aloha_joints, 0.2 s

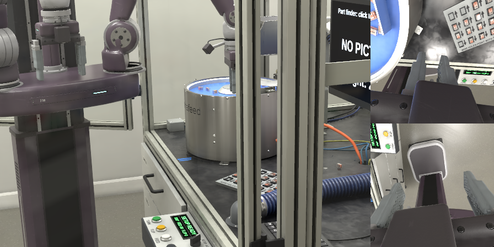R joints -19 -2 9 117 0 55 19, 337 -93 402, 0 0 -100, 0 -100 0, 94. L joints 62 12 28 107 0 33 6, 219 489 262, 0 0 -100, 93 -36 0, 22. Torso joints 777. Base. Camera 1789 -535 673, -85 46 -27, 48 88 -4
[1.085, 0.209, 0.493, 1.866, 0.004, 0.568, 0.113, 0.23, -0.331, -0.030, 0.163, 2.047, 0.000, 0.964, 0.330, 1.00, 0.777, 0.000, 0.000, 0.000]

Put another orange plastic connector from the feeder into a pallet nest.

[1.219, 0.186, 0.470, 1.868, -0.009, 0.621, -0.150, 0.23, -0.331, -0.031, 0.163, 2.047, 0.000, 0.963, 0.331, 1.00, 0.777, 0.000, 0.000, 0.000]
